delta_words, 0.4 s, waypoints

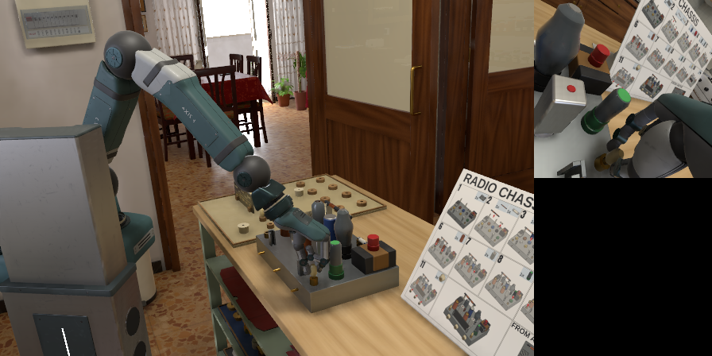R 55 513 916, 0 100 -1, 92 -1 -38, 0, tips 8 37 124, 25 55 125, 6 45 70. Base. Camera 1422, -3 32 95, 100 8 0

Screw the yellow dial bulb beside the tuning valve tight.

R right 0 tipaway 1t511507498i494494497m500500499 B500500500
